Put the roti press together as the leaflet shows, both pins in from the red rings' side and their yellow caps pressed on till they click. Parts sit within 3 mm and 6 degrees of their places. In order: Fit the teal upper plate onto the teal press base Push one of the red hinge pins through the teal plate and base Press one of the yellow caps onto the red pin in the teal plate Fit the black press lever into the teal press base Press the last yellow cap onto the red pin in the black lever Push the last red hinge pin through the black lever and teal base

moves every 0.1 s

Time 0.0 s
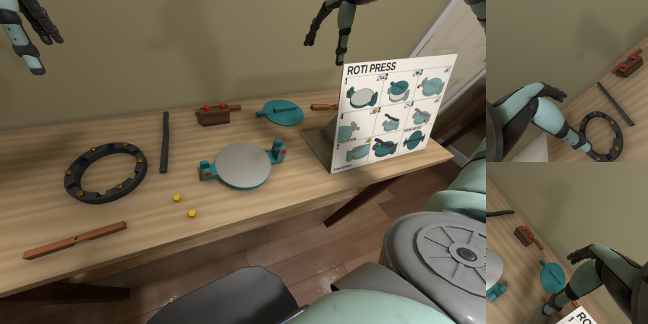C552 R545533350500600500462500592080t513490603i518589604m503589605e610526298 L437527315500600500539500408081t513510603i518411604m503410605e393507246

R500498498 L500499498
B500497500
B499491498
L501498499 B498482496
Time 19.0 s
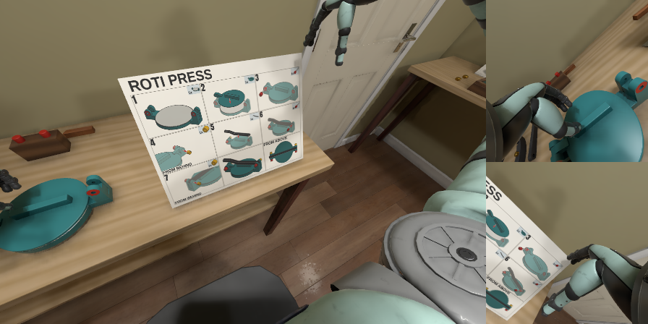C552 R545533350500600500462500592080t513490603i518589604m503589605e610526298 L394583289505600505545502411031t512482604i518439605m504438605e372530197

B500503499
B499511498
B499522496
L496499497500500500500 B499533494
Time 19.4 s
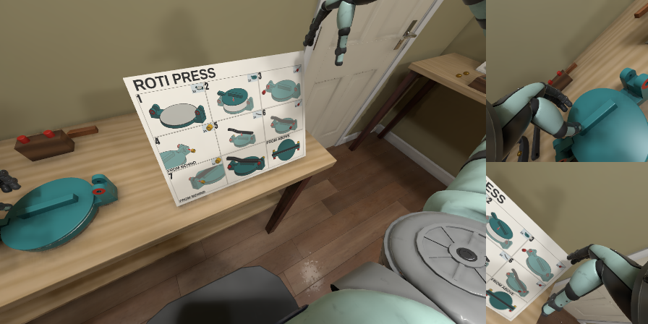C552 R544533350499600500462500592080t513490603i518589604m503589605e610526299 L393583289505600505545502411031t512482604i518439605m504438605e372530197

B498543493
B498551492
B498557490
B497562489
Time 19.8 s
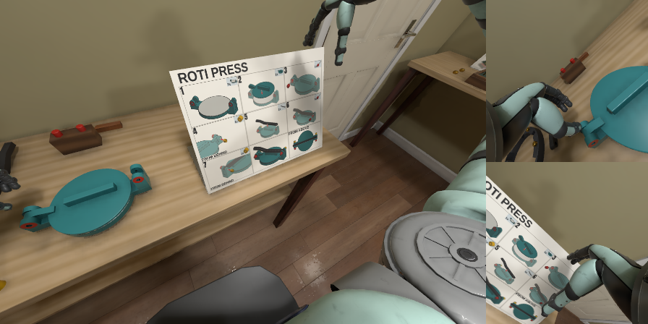C552 R544533350500600500462500592080t513490603i518589604m503589605e613526300 L394583289505600505545502411031t512482604i518439605m504438605e376530198

L501499499 B497563489
B498562490
B498560490
B498555491
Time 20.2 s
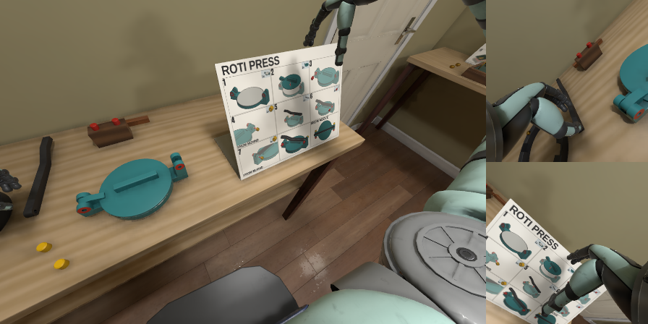C552 R545533350500600500462500592080t513490603i518589604m503589605e614526300 L394583289505600505545502411031t512482604i518439605m504438605e376530199

B498547492
B498538494
B498528495
B499517497
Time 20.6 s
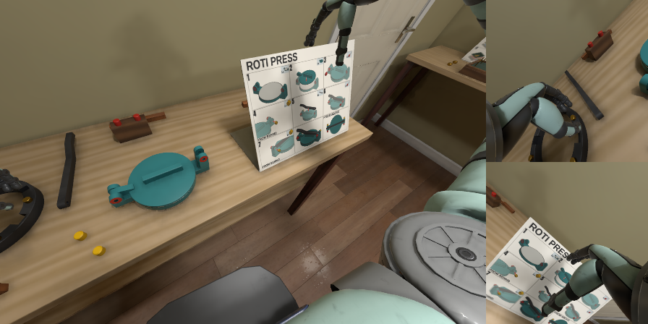C552 R545532350500600500462500592080t513490603i518589604m503589605e613526299 L395584289505600505545502411031t512482604i518439605m504438605e375530199

hold
hold
hold
hold
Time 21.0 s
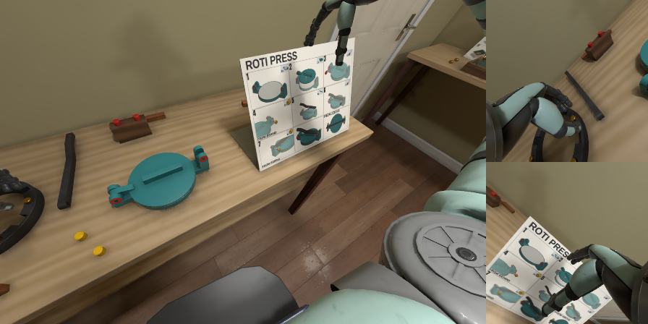C552 R545533350500600500462500592080t513490603i518589604m503589605e610526298 L394583289505600505545502411031t512482604i518439605m504438605e372530197

hold
R494497498501498499500t500501500i500499500m500499500 L499496502503502501500
R490497500502495499500t500506501i500494501m500493500 L501491507507504502500
R487498502503493499500t500511501i500489501m500488500 L502487512510506503500
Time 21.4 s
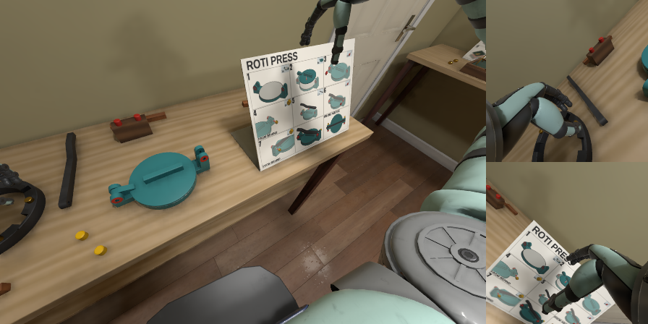C552 R542532350501600502457499590079t513494604i518585605m503585605e609527300 L394581292503599512541509409031t512482604i518438605m504438605e373530197

R484498504504491498500t500515501i500486501m500488500 L502485515512508504500
R479497504505489497500t500513500i500488500m500488500 L503484517514509504500
R475498503505488497500t500511500i500489500m500488500 L504484516515510505500
R473500503505488498500t500511500i500490500m500488500 L506484515514511505500
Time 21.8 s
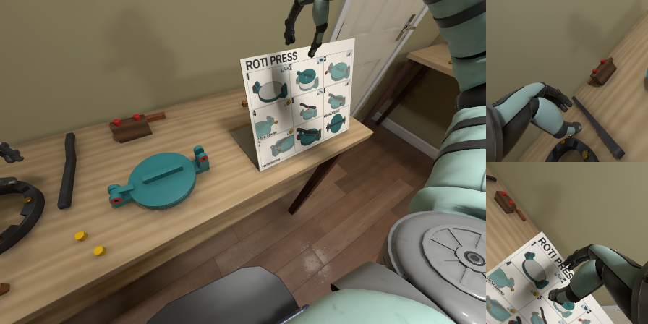C552 R532532353505599509442495582047t513509605i518569606m503570605e603530308 L396574300499595532526531408031t512482604i518438605m504438605e373531196

R473501505505488498500t500505500i500495500m500495500 L507484514513512505500
R474501506505487497500t500504500i500495500m500495500 L508486511512512506500
R473503505505487497500t500499500i500499500m500499500 L509486509512512507500
R471504504505488498500t500508499i500494499m500497499 L510487507512513507500
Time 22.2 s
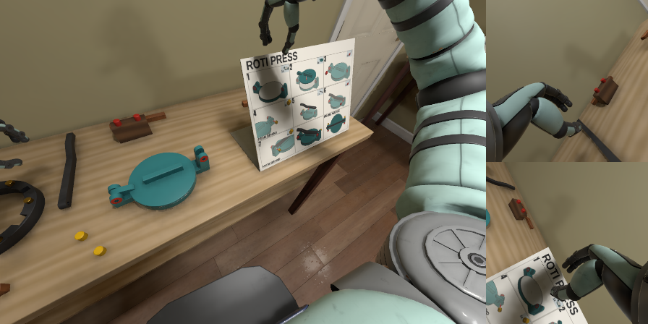C552 R519534356507598517427493568038t513513605i518564606m503564605e593534316 L399568306498587549505549413031t512482604i518438605m504438605e372531196

R470503504505488498500t500501500i500499500m500499500 L512488505511514506500
R470504503506487498500t500506499i500495499m500497499e473514515 L513490503510514506500
R470506502506487497500t500499500i500501500m500499500e472515514 L514491502509514507500
R469507503505487497500 L514492501508514508500
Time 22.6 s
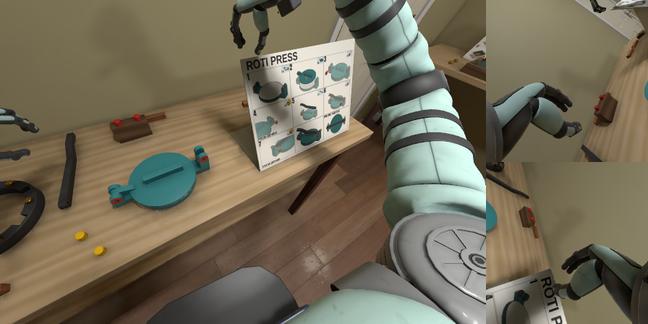C552 R506536358507596526415492552031t513518604i518561605m504562605e582539322 L405564308501579561481560422031t512482604i518438605m504438605e372532196

R468507504505488498500 L514493499508514508500
R466509503505488498500 L515495497507515508500
R464511502505488498500i500501500 L515498496506515508500
R464512503505488498500 L515500494505515508500
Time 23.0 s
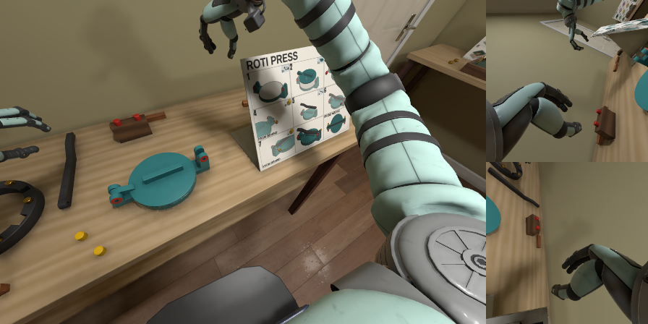C552 R489541361505594534406493534033t513516604i518562605m504562605e569543326 L412563307506573568457563436031t512482604i518438605m504438605e372533195

R465512504505488498500 L515502492505515509500
R466513503505489498500 L515504490504515509500
R467514501505490498500 L514506488503515509500
R467515501504490498500 L513508487502515510500
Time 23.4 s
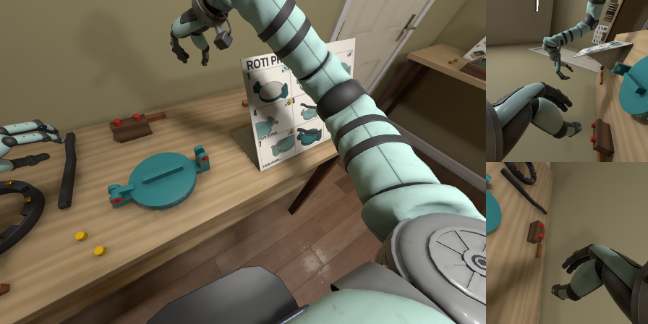C552 R474548362503591541402495517033t513516604i518563605m504562605e556548328 L418565303511570571434559452031t512482604i518438605m504438605e373532195

R467515501504491499500e469514498 L513511486502515510500
R467517500504492499500 L512512485501515511500
R467519499504493499500 L510513485500515511500
R468519499503493499500 L508514485499515511500
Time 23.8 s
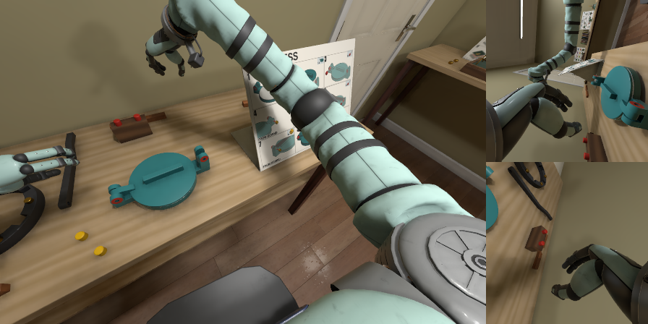C552 R458557363500589545400497505033t513516604i518563605m504562605e543554327 L423571297516571569417547471031t512482604i518438605m504438605e373530195

R468519499503494499500 L506515484499515511500
R468519498503495500500 L505516482498514511500
R469520497502495500500 L503518481497513512500
R471521498502495500500 L501519482497513512500
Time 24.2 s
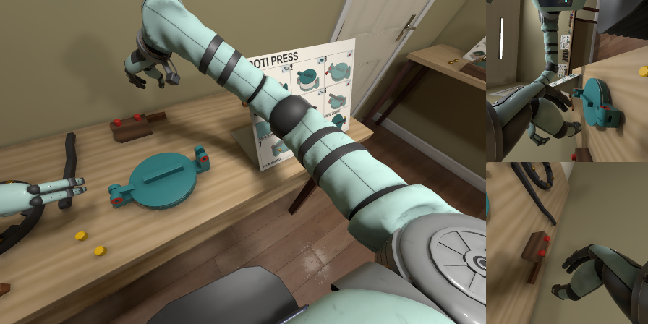C552 R443566363497588548400499496033t513516604i518563605m504562605e531557324 L424580289517575563405530489031t512482604i518438605m504438605e373530195

R472521499502496500500 L499520482496514512500
R472521498501497500500 L496521482495513513500
R474521497501498500500 L494520482495512513500
R478519496501499500500 L494519482495511512500
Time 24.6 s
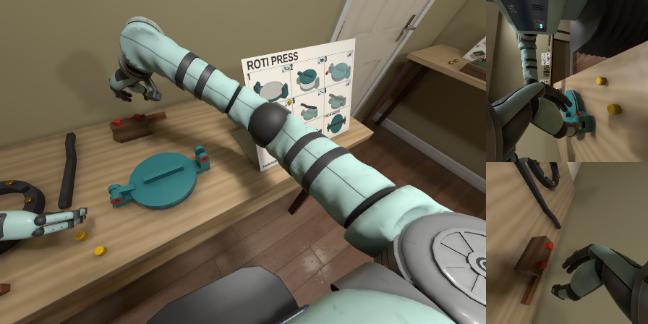C552 R430576362496587549400500492033t513516604i518563605m504562605e520558319 L422590281513582555401511507031t512482604i518438605m504438605e373530195

R483517496501499501500 L493517484495509511500
R488513497501499501500 L494512487495507509500
R493508499 L496507491496505506500
R497503499 L499503496
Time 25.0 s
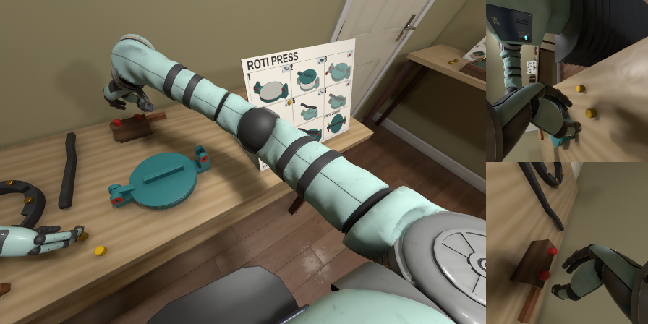C552 R424582362495587550400500491033t513516604i518563605m504562605e515559315 L419596276509586549401501516031t512482604i518438605m504438605e373530195

hold
L501499499500500501500
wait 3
L501498500
R502498499 L502498500
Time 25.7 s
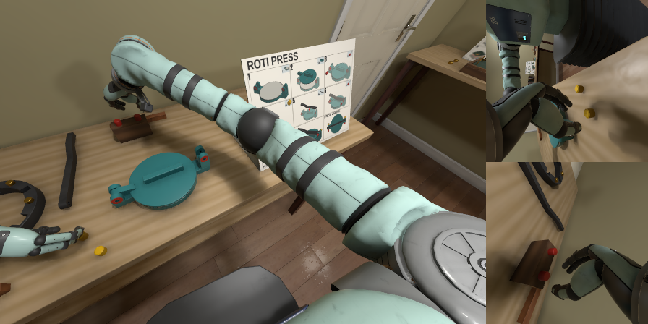C552 R424582361495587550400500491033t513516604i518563605m504562605e514559315 L418596276508587549401500516031t512482604i518438605m504438605e373530196

R503497498 L502498500
hold
R502497499
hold
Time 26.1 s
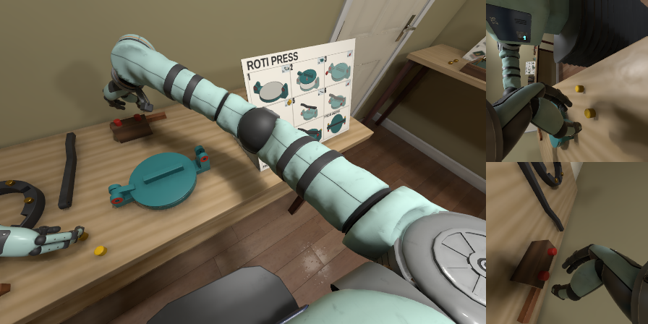C552 R425582361495587550400500491033t513516604i518563605m504562605e515559315 L418596276508587549401500516031t512482604i518438605m504438605e373530196

hold
Ri500501500
Rt500495501i499506501m500494497
Rt500486501i498515501m500482486
Rt500478500i496522499m501475469
Rt500479498i496518498m502483468
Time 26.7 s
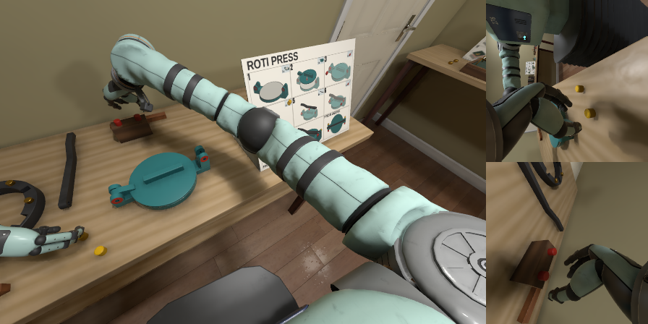C552 R425582361495587550400500491044t513503606i516578606m504543589e515559315 L418596276508587549401500516031t512482604i518438605m504438605e373530196

Rt500486498i497511498m501494475
Rm500499489
Rm500499494
Rm500499497
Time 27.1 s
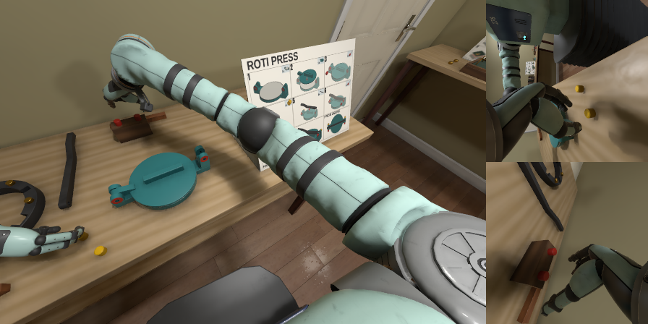C552 R425582361495587550400500491060t513490603i513588604m505537565e515559315 L418596276508587549401500516031t512482604i518438605m504438605e373530196

Ri500501500 Lt501501500i500499500
Lt500506501i499494501m500506497
Lt500515501i497484501m500518485
Lt500522500i496477499m501524468
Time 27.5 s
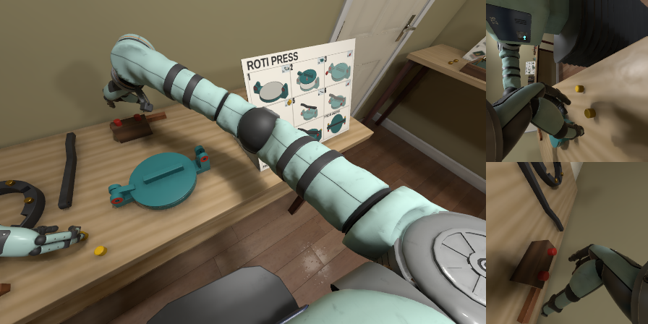C552 R425582361495587550400500491060t513490603i513589604m505536563e515559315 L418596276508587549401500516040t512492605i516427607m503452595e373530196

Lt500522498i496481498m502516468
Li497488498m501506475
Lm500502490
Lm500501494
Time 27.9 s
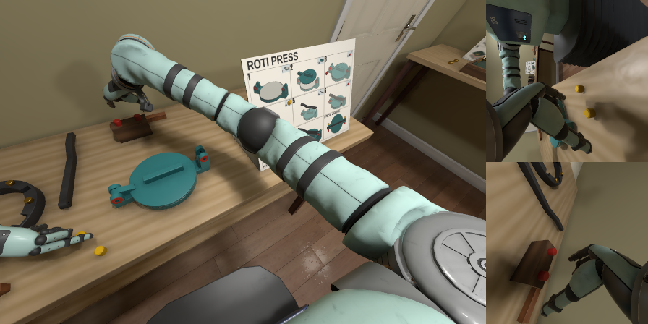C552 R425582361495587550400500491060t513490603i513589604m505536563e515559315 L418596276508587549401500516059t512510603i513412604m505463565e373530196

hold
R502501499t500507501i500492501 L502500500t500492501i500503501
R502509500t500513501i500487501 L502506501t500487501i500509501
R502517501t500515501i500485501 L502512501t500485501i500512501
